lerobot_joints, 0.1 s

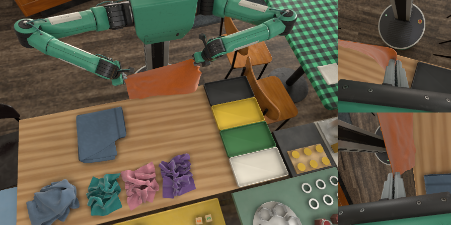R joints 131 71 -128 131 -52 80 -35, 352 -270 278, -33 31 -89, 94 -1 -34, 2. L joints 104 47 -95 130 -58 79 -98, 354 120 279, -34 -21 -92, -7 98 -20, 3. Torso joints 656. Base. Camera 1034 -239 1293, -39 13 -91, 25 97 3
{"right_j1.pos": 131.3, "right_j2.pos": 70.8, "right_j3.pos": -127.5, "right_j4.pos": 130.5, "right_j5.pos": -52.3, "right_j6.pos": 80.4, "right_j7.pos": -35.4, "right_grip.pos": 2, "left_j1.pos": 103.7, "left_j2.pos": 46.9, "left_j3.pos": -95.2, "left_j4.pos": 129.7, "left_j5.pos": -58.3, "left_j6.pos": 78.6, "left_j7.pos": -98.4, "left_grip.pos": 2, "t1.pos": 655.5, "forward.pos": 0.0, "left.pos": 0.0, "turn_left.pos": 0.0}

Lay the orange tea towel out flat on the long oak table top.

{"right_j1.pos": 125.6, "right_j2.pos": 72.6, "right_j3.pos": -124.1, "right_j4.pos": 132.2, "right_j5.pos": -51.6, "right_j6.pos": 82.5, "right_j7.pos": -33.3, "right_grip.pos": 3, "left_j1.pos": 101.6, "left_j2.pos": 47.0, "left_j3.pos": -96.1, "left_j4.pos": 131.5, "left_j5.pos": -56.2, "left_j6.pos": 77.6, "left_j7.pos": -97.5, "left_grip.pos": 3, "t1.pos": 656.2, "forward.pos": -0.1, "left.pos": 0.0, "turn_left.pos": 0.0}
